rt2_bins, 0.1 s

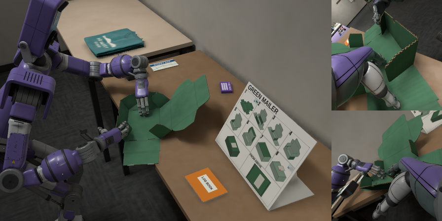R 376 -119 848, 1 97 -25, 100 0 5, 96, tips 15 -12 123, 21 106 124, 4 106 125, -13 107 122. L 526 79 798, 5 2 -100, 12 99 2, 96, tips 15 12 123, 21 -106 124, 4 -106 125, -13 -107 121. Base. Camera 475 -1444 1818, 9 82 -57, 99 -15 -7

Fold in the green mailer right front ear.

0 128 128 128 128 128 128 0 128 128 128 128 128 128 129 128 128 128 128 128 128 128 128 128 128 128 0 128 128 128 128 128 128 128 128 128 128 128 128 128 128 128
